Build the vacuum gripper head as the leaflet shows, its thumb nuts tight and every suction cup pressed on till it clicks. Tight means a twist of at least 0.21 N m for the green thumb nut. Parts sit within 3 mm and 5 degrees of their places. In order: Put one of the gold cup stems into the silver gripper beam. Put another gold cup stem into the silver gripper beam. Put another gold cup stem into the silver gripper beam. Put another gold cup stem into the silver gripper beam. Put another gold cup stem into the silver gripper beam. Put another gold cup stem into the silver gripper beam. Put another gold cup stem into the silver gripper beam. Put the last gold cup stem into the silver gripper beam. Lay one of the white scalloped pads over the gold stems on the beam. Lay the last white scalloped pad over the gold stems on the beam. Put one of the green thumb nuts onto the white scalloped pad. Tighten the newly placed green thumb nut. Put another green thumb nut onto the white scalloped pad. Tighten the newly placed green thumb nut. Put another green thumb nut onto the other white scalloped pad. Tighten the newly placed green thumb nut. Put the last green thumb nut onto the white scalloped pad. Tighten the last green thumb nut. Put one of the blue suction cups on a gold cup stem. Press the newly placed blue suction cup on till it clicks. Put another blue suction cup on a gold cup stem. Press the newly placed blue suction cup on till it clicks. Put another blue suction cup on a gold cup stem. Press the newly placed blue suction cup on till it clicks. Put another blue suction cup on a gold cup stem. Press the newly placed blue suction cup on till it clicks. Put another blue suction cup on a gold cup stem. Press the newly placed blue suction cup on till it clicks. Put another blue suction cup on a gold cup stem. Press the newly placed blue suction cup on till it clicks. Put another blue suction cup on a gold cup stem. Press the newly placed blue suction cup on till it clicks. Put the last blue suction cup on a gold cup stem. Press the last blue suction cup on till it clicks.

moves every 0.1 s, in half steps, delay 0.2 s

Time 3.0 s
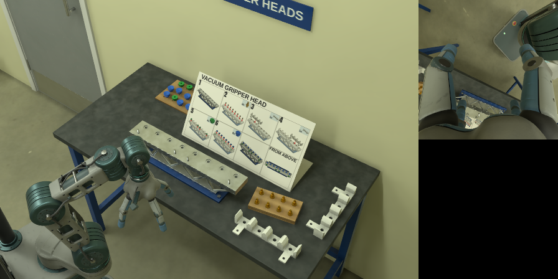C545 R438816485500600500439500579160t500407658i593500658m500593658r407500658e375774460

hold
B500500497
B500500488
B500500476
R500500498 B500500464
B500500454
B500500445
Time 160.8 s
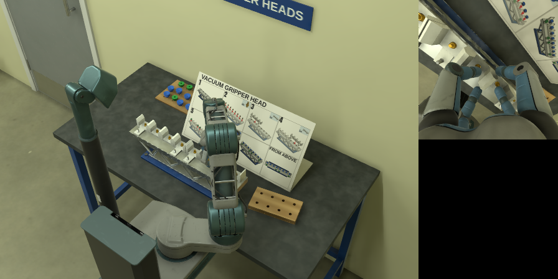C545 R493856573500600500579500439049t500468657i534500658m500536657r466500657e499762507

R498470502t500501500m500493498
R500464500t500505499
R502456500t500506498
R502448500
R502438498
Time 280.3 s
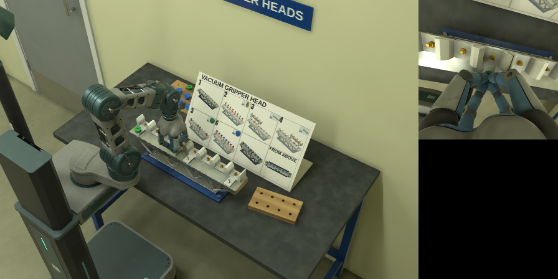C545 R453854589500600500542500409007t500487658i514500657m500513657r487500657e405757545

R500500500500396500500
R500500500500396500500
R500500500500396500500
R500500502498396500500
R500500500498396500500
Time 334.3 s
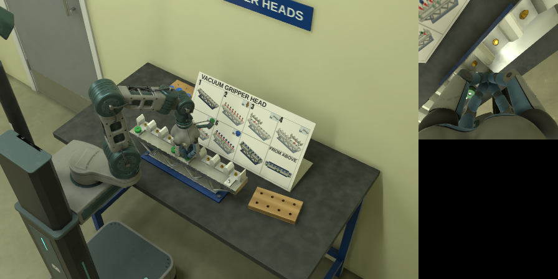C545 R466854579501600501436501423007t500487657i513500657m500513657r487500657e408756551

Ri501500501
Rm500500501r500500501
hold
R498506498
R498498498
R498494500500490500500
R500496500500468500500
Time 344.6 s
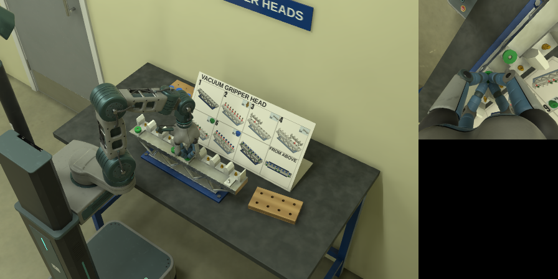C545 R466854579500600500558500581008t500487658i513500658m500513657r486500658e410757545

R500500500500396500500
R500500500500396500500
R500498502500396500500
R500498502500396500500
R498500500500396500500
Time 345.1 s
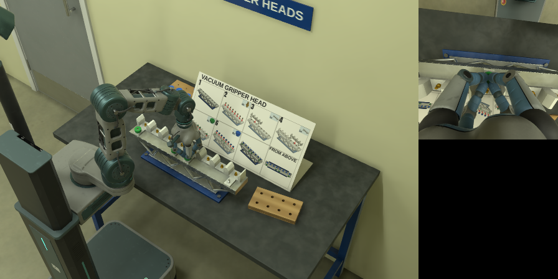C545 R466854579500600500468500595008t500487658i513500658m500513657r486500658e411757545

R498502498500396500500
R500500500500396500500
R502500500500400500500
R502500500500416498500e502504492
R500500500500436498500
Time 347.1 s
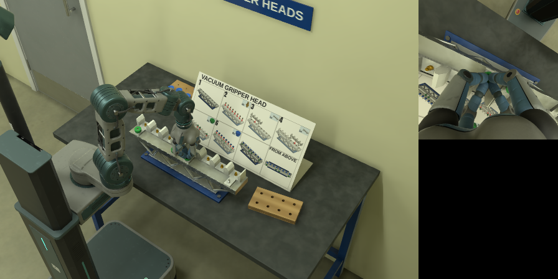C545 R466855579501600501451500587007t500487657i513500657m500513657r487500657e411757545

R500510498500608500500
R500510498500608502500
R500510498500606502500i500500501
R500510498500606502500r499500500
R500512498500608502500
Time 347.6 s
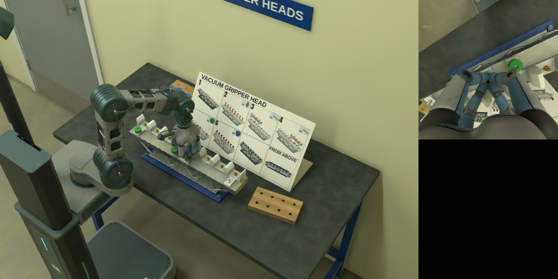C545 R466855579501600500542499591007t500487657i513500657m500512658r487500657e411757545

R498512498500608502500t500500501m500501500
R498510498500606502500
R498510498498606502500
R500510500498606500500e506502503
R500510500500606500500
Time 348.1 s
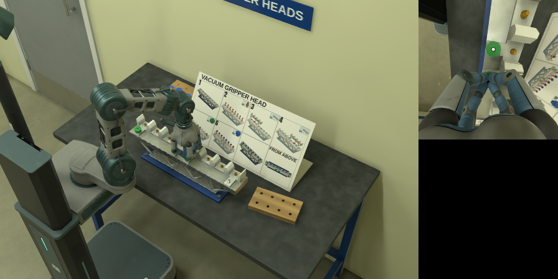C545 R466855579500600501598500519006t500488658i513500658m500513658r487500657e411757546

R500510498500606500500i500500499
R500510498500608502500t500498500
R500510498500608500500
R500510498500606500500
R500510500500606500500i500500501
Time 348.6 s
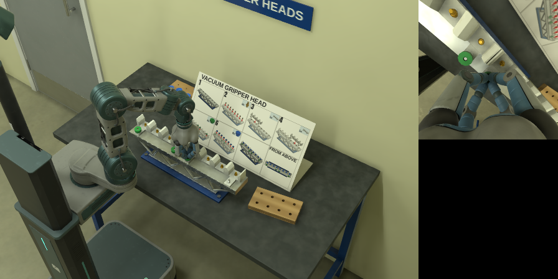C545 R466855579500600500573500432006t500488658i513500657m500513657r487500657e411757547

R500510500500608500500r500500501e501500506
R500510500500608500500t500499501e501500506
R500510500500606500500e500500508
R500510500500602500500
R498510500500588500500
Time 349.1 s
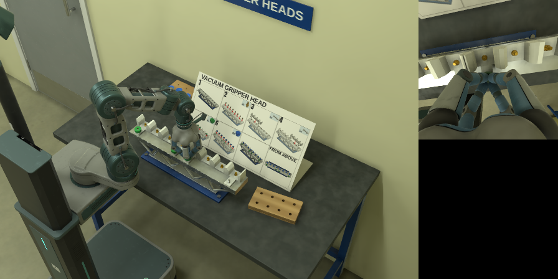C545 R466855579500600500487501401007t500487657i513500657m500512657r487500657e410756549

R498510500500568502500m500502501
R498510500500538502500
R498510500498516502500r498500501
hold
hold
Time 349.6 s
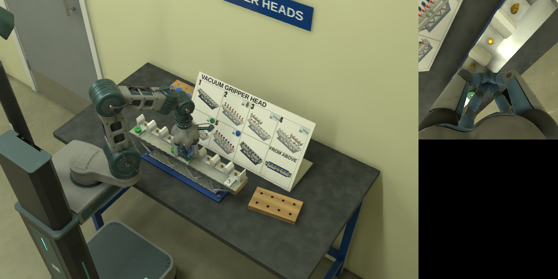C545 R466855579500600501429501429006t500487657i512500657m500513657r488500657e408756551

R498504498
R498500498t500498501i502500501
R498496500m500501501r498500501
R500494500500498500500t500493501i506500500m500505500r492500501
R500494500500476500500t500488500i512500500m500512500r487500500
R500498500500452500500t500490499i511500499m500511499r489500499
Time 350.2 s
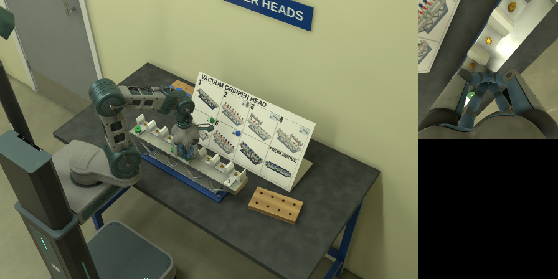C545 R466854579500600500428500431009t500486658i514500658m500514658r487500658e408757551

R500500500500424500500
R502500500500404500500
R502500500500396500500i501500500m500501500e509500485
R500500500500394500500
R498502500500392500500
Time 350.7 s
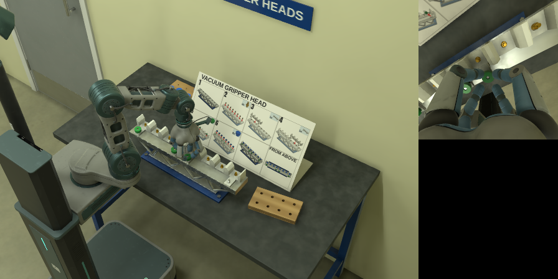C545 R466854579500600500471500404032t500475657i525500657m500525657r475500657e408756549

R500500500500392500500
R500500500500394500500
R500500500500398500500
R500500500500412500500
R502500500500434502500
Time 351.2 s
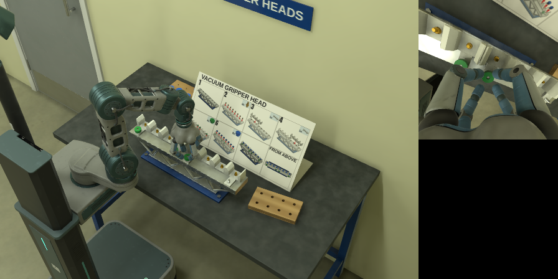C545 R466854579501600500562499422032t500474657i526500657m500526657r474500657e409757547

R500500500500464502500
R500500500500488500500
hold
R500500500500500500500
hold
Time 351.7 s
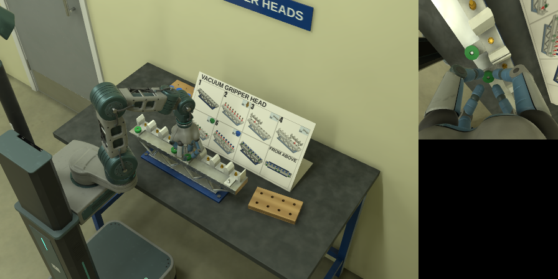C545 R466854579500600500592500461032t500474657i526500657m500526657r474500657e410757546

hold
R500504502
R499508504
R499512504
R500514502
R500516500
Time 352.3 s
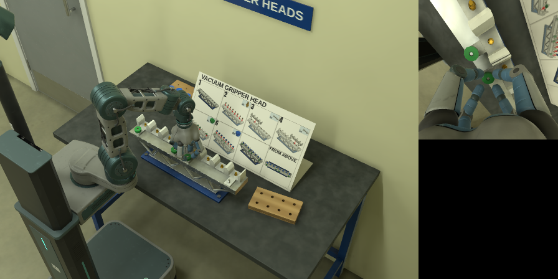C545 R466855580500600500592500461032t500474657i526500657m500526657r474500657e410757547

R500514500
R500510500
hold
hold
hold
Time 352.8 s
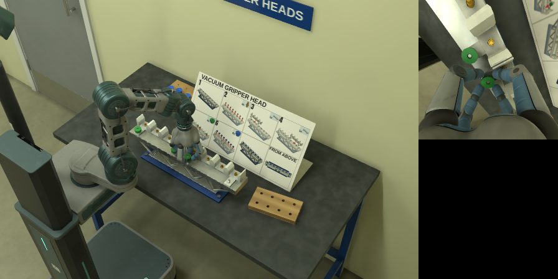C545 R466858580500600500592500461032t500474657i526500657m500526657r474500657e412757548

Rt500505500i495500500m500495500r505500500
hold
Rt500505500i495500500m500495500
Ri495500500m500500499r499500500
Rt500504498i495500497m500494497r506500497
Rt500511494i484500491m500482491r518500491
Rt500514492i479500488m500477488r524500488
Rt500513493m500478489r522500489
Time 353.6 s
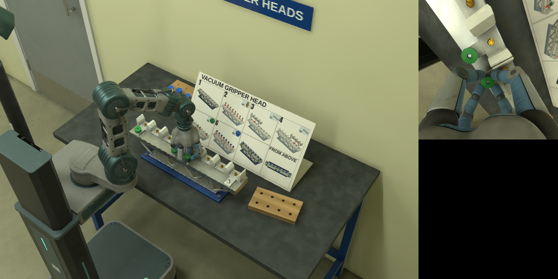C545 R466858580500600500592500461025t500479658i521500658m500523658r476500658e412757548

Rt500515493i478500488m500476487r524500487
Rt500516492i475500486m500473485r527500485
Rt500518491i473500484m500471483r529500483
Rt500518490
hold
R500498500500502500500
R500498500500512500500
R500498500500524500500
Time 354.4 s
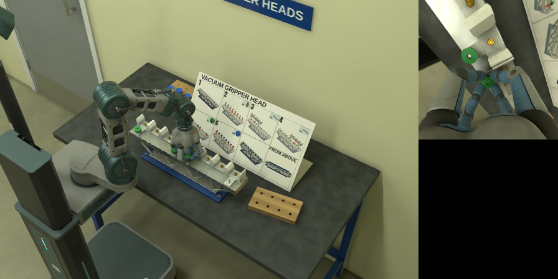C545 R466858580500600500592500461022t500480656i519500657m500521657r479500657e412757548

R500498500500536500500t500515492i476500486m500474486r526500486
R500498500500546500500t500513494i480500489m500478489r522500489
R500498500500552500500t500515493i477500487m500475487r525500487e501500496
R500498500500552500500t500517491i474500485m499472484r528500484
R500498500500544500500t500518491i473500484m499471483r529500483
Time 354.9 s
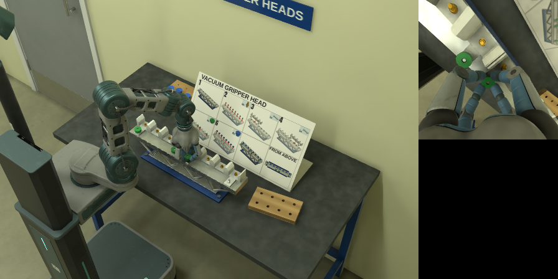C545 R466858580500600500580500440022t500480656i519500657m500521657r479500657e412757549

R500498500500534500500
hold
R498498500502508500500
hold
R498498500500502500500
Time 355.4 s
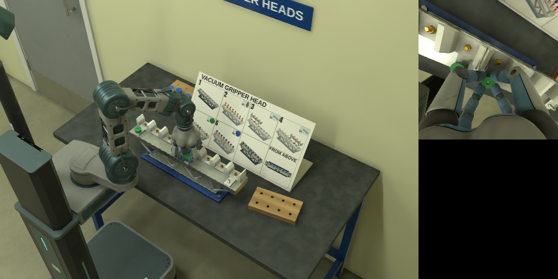C545 R466858580500600499556500417021t500480657i519500657m500521657r479500657e412757549

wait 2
Rt500509496i486500493m500485493r515500493
Rt500499500i499500500m500499500r499500500
Rt500498500i502500500m500502500r498500500
Rt500498500i502500500m500502500r498500500
Rm500501499
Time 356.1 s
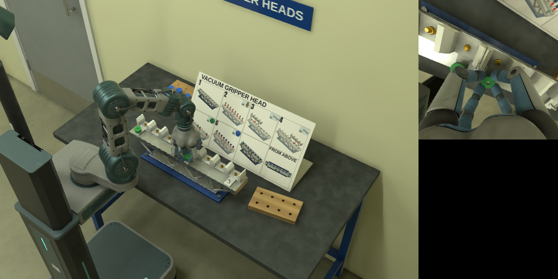C545 R466858580500600500555500417024t500479657i521500657m500522658r477500657e412757548

R500500500
Ri500500499
hold
R500500500500484500500
R500500500500454500500
R500500500500432500500
R500500500500424500500
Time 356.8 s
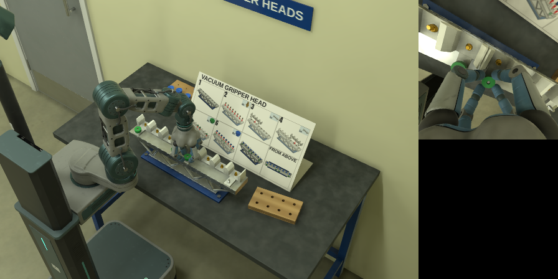C545 R466858580500600500561500421027t500478657i523500657m500524657r476500657e412757548

R500500500500438500500
hold
R500500500500492500500
Rt500500499
hold
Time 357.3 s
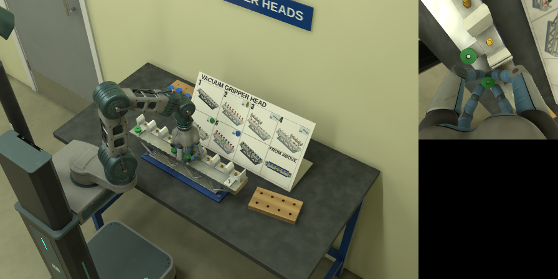C545 R466858580500600500591500458028t500477657i523500656m500524657r476500657e412757548

Rt500504500i497500501m500496500r505500500
Rt500502501
Rt500497501m500499501r501500500
Rt500502498i495500497m500494497r507500496
Rt500511494i484500491m500483491r518500490
Rt500517492i476500486m500475486r526500485
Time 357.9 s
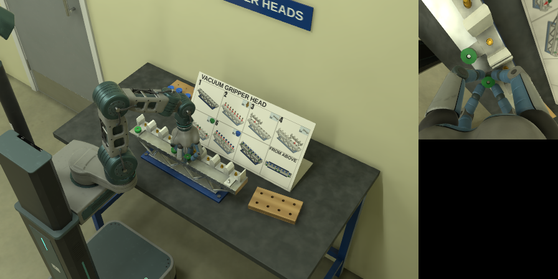C545 R466858580500600500591500458027t500477657i522500658m500523658r477500658e412757548

R500498502t500513494i480500489m500479489r522500488
Rt500514493i478500487m500477487r525500486
R500498500500506500500t500516491i474500484m500473484r529500483
R500498500500516500500
R500498500500528500500
R500498500500540500500t500516492
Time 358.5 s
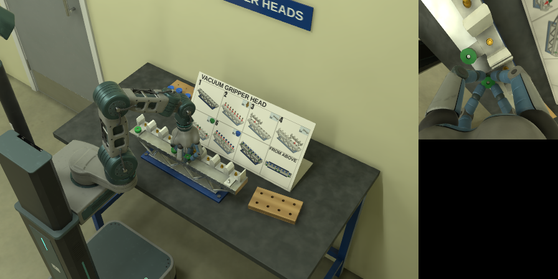C545 R466858580500600500590500457022t500480656i520500656m500521656r479500657e412757548

R500498500500546500500
R500498500500548500500
R500498500500544500500
R500498500500538498500
R500498500500526498500
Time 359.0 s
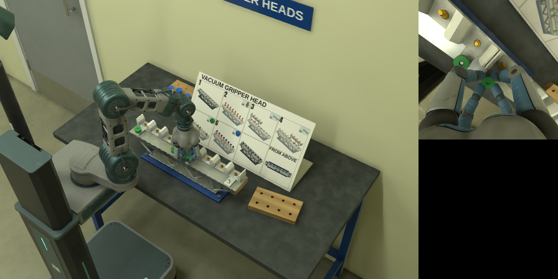C545 R466858580500600500572500430023t500480656i520500656m500521656r478500657e412757549

hold
hold
hold
hold
hold
R500496500
